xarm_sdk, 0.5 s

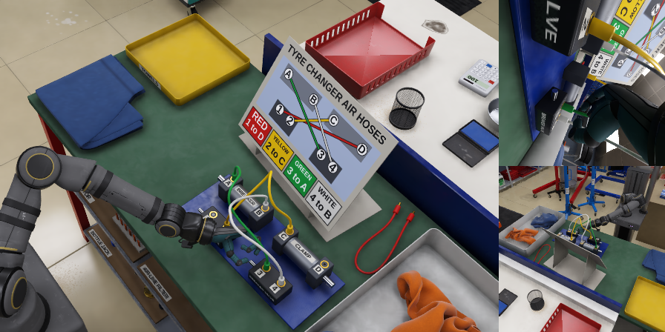R 560 -234 80, 3 -92 -39, 99 -1 11, 9, tips 14 24 90, 15 55 91, 6 36 62. Base. Camera 93 -708 1315, 41 45 -80, 77 -64 4
arm.set_servo_cartesian([560.2, -234.2, 80.0, 164.5, 66.1, 75.2])
arm.set_gripper_position(96)
arm.move_thumb(14.3, 23.8, 90.3)
arm.move_index(14.9, 55.0, 91.2)
arm.move_middle(5.6, 36.2, 62.2)
base.move(0.0, 0.0, 0.0)

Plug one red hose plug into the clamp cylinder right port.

arm.set_servo_cartesian([544.3, -233.5, 81.8, 165.9, 66.4, 76.4])
arm.set_gripper_position(102)
arm.move_thumb(14.5, 24.4, 90.6)
arm.move_index(14.5, 55.1, 91.3)
arm.move_middle(5.6, 36.2, 62.1)
base.move(-0.1, -0.1, 0.0)
